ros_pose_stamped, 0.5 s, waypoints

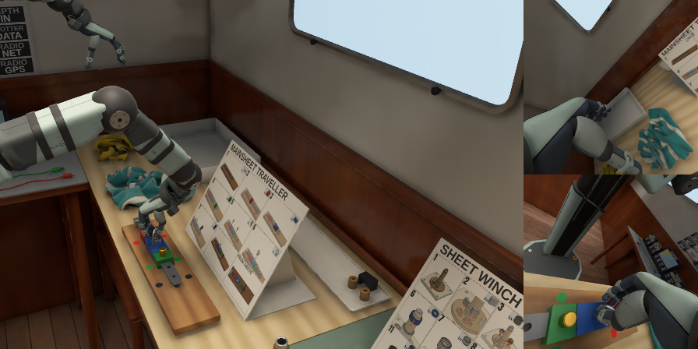R 470 -147 916, -1 -1 -100, -60 80 0, 13, tips 13 26 104, 17 52 106, 3 52 106, -10 52 102. L 521 193 1279, 0 0 -100, -100 0 0, 81, tips 13 10 103, 18 -89 104, 3 -89 105, -11 -90 102. Base. Camera -3 -1205 1660, 55 71 -45, 80 -60 3
right_pose: {position: {x: 0.4698, y: -0.1470, z: 0.9155}, orientation: {x: 0.315, y: -0.949, z: 0.002, w: 0.004}}
right_gripper: {position: 0.0134}
right_thumb: {thumb_x: 0.0129, thumb_y: 0.0261, thumb_z: 0.1042}
right_index: {index_x: 0.0174, index_y: 0.0521, index_z: 0.1055}
right_middle: {middle_x: 0.0031, middle_y: 0.0521, middle_z: 0.1056}
right_ring: {ring_x: -0.0103, ring_y: 0.0524, ring_z: 0.1018}
left_pose: {position: {x: 0.5213, y: 0.1926, z: 1.2789}, orientation: {x: 0.707, y: -0.707, z: -0.001, w: 0.001}}
left_gripper: {position: 0.0806}
left_thumb: {thumb_x: 0.0126, thumb_y: 0.0103, thumb_z: 0.1033}
left_index: {index_x: 0.0178, index_y: -0.0890, index_z: 0.1043}
left_middle: {middle_x: 0.0034, middle_y: -0.0895, middle_z: 0.1053}
left_ring: {ring_x: -0.0106, ring_y: -0.0901, ring_z: 0.1021}
base: {forward: 0.0000, left: 0.0000, turn_left: 0.000}

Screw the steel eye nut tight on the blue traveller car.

right_pose: {position: {x: 0.4694, y: -0.1341, z: 0.9152}, orientation: {x: -0.142, y: -0.990, z: -0.001, w: 0.004}}
right_gripper: {position: 0.0128}
right_thumb: {thumb_x: 0.0124, thumb_y: 0.0264, thumb_z: 0.1042}
right_index: {index_x: 0.0174, index_y: 0.0522, index_z: 0.1058}
right_middle: {middle_x: 0.0031, middle_y: 0.0522, middle_z: 0.1056}
right_ring: {ring_x: -0.0103, ring_y: 0.0523, ring_z: 0.1019}
left_pose: {position: {x: 0.5209, y: 0.1918, z: 1.2793}, orientation: {x: 0.707, y: -0.707, z: 0.000, w: 0.001}}
